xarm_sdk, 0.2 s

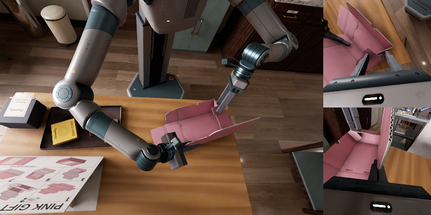R 651 -136 846, 8 86 -50, 100 -9 0, 2. L 539 48 887, 31 -35 -89, -60 65 -46, 62. Base. Camera 683 -393 1482, -36 26 -90, 40 91 11
right.set_servo_cartesian([651.0, -136.0, 845.9, 179.5, -60.2, 85.2])
right.set_gripper_position(16)
left.set_servo_cartesian([539.1, 48.0, 886.9, -152.5, -0.5, -137.6])
left.set_gripper_position(411)
base.move(0.0, 0.0, 0.0)

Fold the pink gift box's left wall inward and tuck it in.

right.set_servo_cartesian([649.9, -136.1, 845.7, 179.6, -60.2, 86.2])
right.set_gripper_position(7)
left.set_servo_cartesian([542.2, 54.3, 886.5, -152.4, -0.2, -141.4])
left.set_gripper_position(409)
base.move(0.1, -0.1, 0.0)
